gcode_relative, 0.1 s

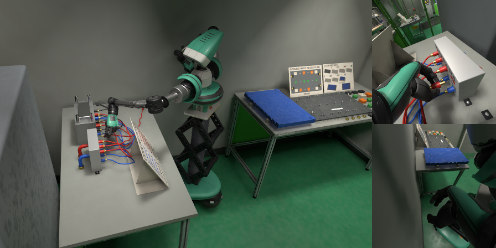R 250 -291 1140, 26 -42 -87, -94 -30 -13, 29, tips 15 25 124, 24 69 125, 6 68 125, -10 40 66, -21 39 59. L 379 635 987, 19 29 -94, 74 -67 -6, 14, tips 15 -31 124, 23 -59 125, 6 -60 125, -10 -43 56, -22 -42 51. Base. Camera -660 1736 2093, 33 -76 -56, -89 -45 8

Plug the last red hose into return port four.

T1 G91 G1 X0.0 Y0.0 Z0.0 A0.0 B0.0 C0.0 S28.5
T2 G91 G1 X4.3 Y4.0 Z-0.8 A0.0 B0.0 C0.0 S0.6
T2 M100 (thumb) 0.0 -2.0 0.0
T2 M100 (index) 0.0 1.1 0.0
T2 M100 (middle) 0.0 1.0 0.0
